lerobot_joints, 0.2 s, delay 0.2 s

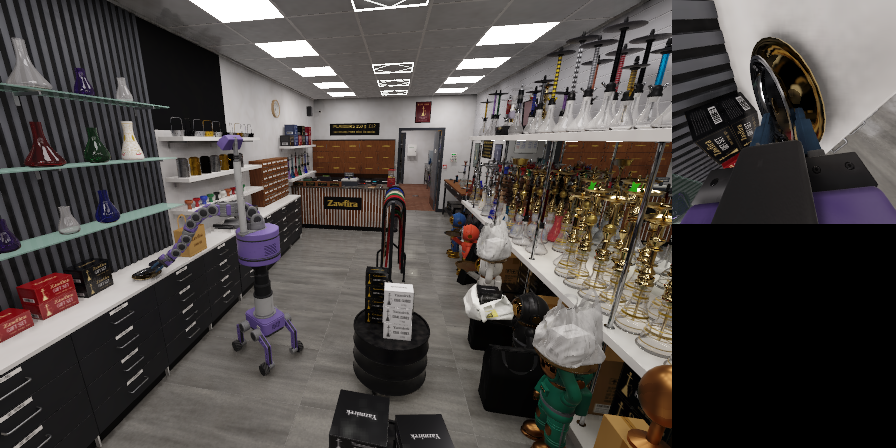R joints -75 29 13 16 -16 -9 98, 444 658 49, 43 67 -60, -32 -51 -80, 32. Torso joints 271. Base. Camera -2004 1272 1003, 65 -71 -27, -74 -67 -1
{"j1.pos": -74.6, "j2.pos": 29.3, "j3.pos": 13.2, "j4.pos": 16.3, "j5.pos": -16.0, "j6.pos": -8.9, "j7.pos": 97.8, "grip.pos": 34, "t1.pos": 271.2, "forward.pos": 0.0, "left.pos": 0.0, "turn_left.pos": 0.0}

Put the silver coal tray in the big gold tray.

{"j1.pos": -75.6, "j2.pos": 27.9, "j3.pos": 14.8, "j4.pos": 17.9, "j5.pos": -15.5, "j6.pos": -8.6, "j7.pos": 94.1, "grip.pos": 34, "t1.pos": 271.2, "forward.pos": 0.2, "left.pos": 0.2, "turn_left.pos": 0.0}
